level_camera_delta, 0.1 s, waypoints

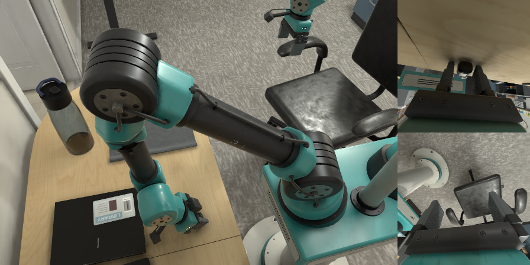R 317 642 908, -8 100 -2, -24 0 97, 94. L -3 840 360, 51 83 23, -40 0 91, 38. Camera 862, 0 78 62, 100 0 0

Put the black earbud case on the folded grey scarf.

R500500500499500500500 L500499500500500501494
